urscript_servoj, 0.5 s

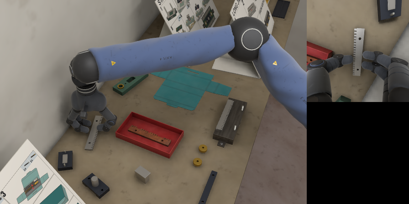R joints 131 -8 -125 65 -72 53 123, 844 175 20, 0 0 -100, 81 58 0, 22, tips 0 -24 159, 15 21 160, -15 21 160. Torso joints 236. Base. Camera 86 670 987, 50 -52 -69, -73 -69 -1
servoj([2.2880, -0.1381, -2.1782, 1.1259, -1.2616, 0.9297, 2.1404])
rq_move(218)
set_thumb([0.000, -0.024, 0.159])
set_index([0.015, 0.021, 0.160])
set_middle([-0.015, 0.021, 0.160])
set_torso([0.236])
set_base([0.000, 0.000, 0.0000])

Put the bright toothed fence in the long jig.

servoj([2.2806, -0.1353, -2.1726, 1.1314, -1.2587, 0.9180, 2.1471])
rq_move(205)
set_thumb([0.000, -0.027, 0.159])
set_index([0.015, 0.025, 0.160])
set_middle([-0.015, 0.025, 0.160])
